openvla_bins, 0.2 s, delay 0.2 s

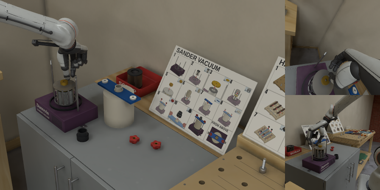R -306 -77 1958, -3 85 52, 4 -52 85, 15, tips 23 61 170, 34 97 178, 9 97 178, -14 57 94, -30 55 84. Base. Camera 1114, 1 -86 -51

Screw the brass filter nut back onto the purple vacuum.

127 130 125 128 115 121 111 128 118 128 128 128 128 128 128 128 128 128 128 128 128 128 128 128 128
